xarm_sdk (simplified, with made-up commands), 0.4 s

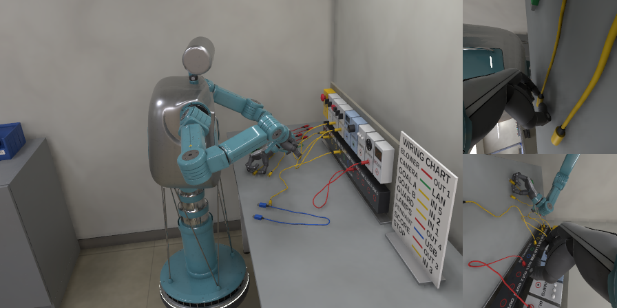R 443 -344 228, 67 1 -74, -1 100 0, 11, tips 17 28 107, 17 66 108, 6 43 74. L 300 -62 1, -36 -56 -74, 84 -54 0, 10, tips 17 -29 106, 18 -65 107, 7 -43 75. Base. Camera 142 -1714 921, 3 90 -44, 99 -8 -9
right.set_servo_cartesian([443.2, -343.6, 228.1, 179.9, 41.9, -179.6])
right.set_gripper_position(101)
right.move_thumb(17.5, 28.1, 106.6)
right.move_index(17.5, 65.7, 107.9)
right.move_middle(5.8, 43.2, 74.2)
left.set_servo_cartesian([299.7, -61.6, 0.9, 179.9, 42.0, 57.0])
left.set_gripper_position(86)
left.move_thumb(17.0, -29.4, 106.2)
left.move_index(17.5, -65.0, 107.5)
left.move_middle(6.5, -43.1, 74.8)
base.move(0.0, 0.0, 0.0)

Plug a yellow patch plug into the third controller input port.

right.set_servo_cartesian([443.2, -343.6, 227.8, 179.9, 41.9, -179.6])
right.set_gripper_position(104)
right.move_thumb(17.9, 28.1, 106.6)
right.move_index(17.4, 65.6, 107.9)
right.move_middle(5.7, 43.8, 73.7)
left.set_servo_cartesian([299.7, -61.5, -0.3, 179.9, 41.9, 57.0])
left.set_gripper_position(18)
left.move_thumb(18.1, -33.4, 106.1)
left.move_index(18.3, -58.2, 107.4)
left.move_middle(6.5, -43.1, 74.9)
